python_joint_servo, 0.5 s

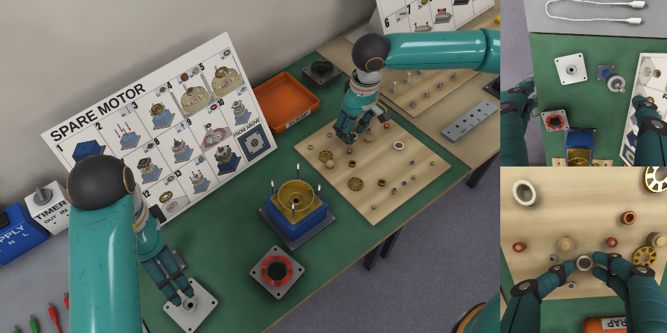R joints 93 77 -54 98 92 -94 -34, 541 -298 22, 1 3 -100, 24 97 4, 22, tips 0 -20 146, 12 19 147, -12 19 147. L joints 126 62 -72 73 -79 106 26, 597 223 172, 0 0 -100, 97 -26 -1, 126, tips 0 75 146, 12 -74 147, -12 -74 146. Torso joints 356. Base. Camera 277 262 778, 44 -36 -82, -75 -65 -11
right.servo_j([1.625, 1.351, -0.942, 1.706, 1.606, -1.633, -0.588])
right.gripper.move(0.022)
right.move_thumb(0.000, -0.020, 0.146)
right.move_index(0.012, 0.019, 0.147)
right.move_middle(-0.012, 0.019, 0.147)
left.servo_j([2.204, 1.090, -1.253, 1.276, -1.373, 1.843, 0.458])
left.gripper.move(0.126)
left.move_thumb(0.000, 0.075, 0.146)
left.move_index(0.012, -0.074, 0.147)
left.move_middle(-0.012, -0.074, 0.146)
torso.move(0.356)
base.move(0.000, 0.000, 0.000)

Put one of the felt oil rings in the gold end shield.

right.servo_j([1.611, 1.349, -0.942, 1.701, 1.604, -1.619, -0.595])
right.gripper.move(0.014)
right.move_thumb(0.000, -0.016, 0.146)
right.move_index(0.012, 0.014, 0.147)
right.move_middle(-0.012, 0.014, 0.147)
left.servo_j([2.204, 1.088, -1.254, 1.272, -1.374, 1.843, 0.456])
left.move_middle(-0.012, -0.074, 0.147)
